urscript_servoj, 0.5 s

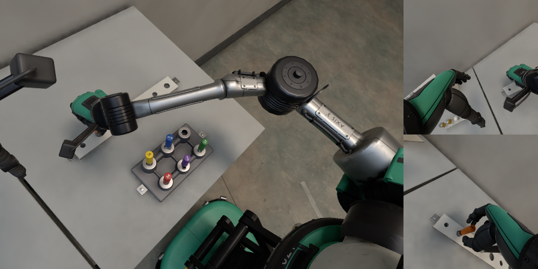R joints 98 8 -97 69 -122 66 -111, 633 56 80, 2 0 -100, 100 3 2, 32, tips 15 23 124, 24 70 125, 7 71 125, -10 40 66, -21 39 59. L joints 87 35 -39 90 51 -105 33, 587 201 316, 0 0 -100, -100 0 0, 96, tips 15 12 123, 21 -106 124, 4 -106 125, -13 -107 122, -28 -104 102. Torso joints 240. Camera 344 137 664, 12 -41 -90, -73 -65 20
servoj([1.7162, 0.1374, -1.7014, 1.2030, -2.1256, 1.1540, -1.9454]) # right
rq_move(169) # right
set_thumb([0.015, 0.023, 0.124]) # right
set_index([0.024, 0.070, 0.125]) # right
set_middle([0.007, 0.071, 0.125]) # right
set_ring([-0.010, 0.040, 0.066]) # right
set_little([-0.021, 0.039, 0.059]) # right
servoj([1.5236, 0.6047, -0.6883, 1.5760, 0.8977, -1.8383, 0.5766]) # left
rq_move(0) # left
set_thumb([0.015, 0.012, 0.123]) # left
set_index([0.021, -0.106, 0.124]) # left
set_middle([0.004, -0.106, 0.125]) # left
set_ring([-0.013, -0.107, 0.122]) # left
set_little([-0.028, -0.104, 0.102]) # left
set_torso([0.240])

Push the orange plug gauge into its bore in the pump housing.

servoj([1.7164, 0.1356, -1.7010, 1.1992, -2.1246, 1.1535, -1.9480]) # right
rq_move(223) # right
set_thumb([0.015, 0.034, 0.124]) # right
set_index([0.023, 0.057, 0.125]) # right
set_middle([0.007, 0.060, 0.125]) # right
set_ring([-0.010, 0.041, 0.066]) # right
